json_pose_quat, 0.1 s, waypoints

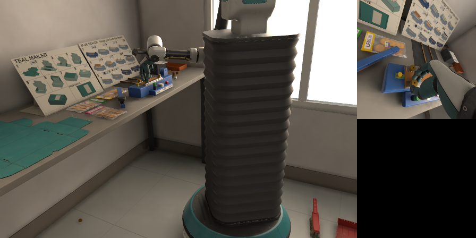R 413 -351 867, 1 0 -100, 42 -91 0, 15, tips 16 32 124, 23 62 124, 6 62 125, -10 43 56, -22 42 51. Base. Camera 395 1231 1277, -9 -92 -38, -99 11 -5
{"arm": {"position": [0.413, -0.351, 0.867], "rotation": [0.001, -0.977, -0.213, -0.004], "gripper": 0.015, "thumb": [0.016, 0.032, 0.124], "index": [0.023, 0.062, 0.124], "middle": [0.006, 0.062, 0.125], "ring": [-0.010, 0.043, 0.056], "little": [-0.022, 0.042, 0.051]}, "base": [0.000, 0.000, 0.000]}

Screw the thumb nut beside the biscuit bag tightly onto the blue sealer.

{"arm": {"position": [0.411, -0.352, 0.867], "rotation": [0.002, -0.992, 0.125, 0.002], "gripper": 0.013, "thumb": [0.016, 0.031, 0.124], "middle": [0.006, 0.063, 0.124], "ring": [-0.010, 0.044, 0.055], "little": [-0.021, 0.040, 0.052]}, "base": [0.000, 0.001, 0.000]}
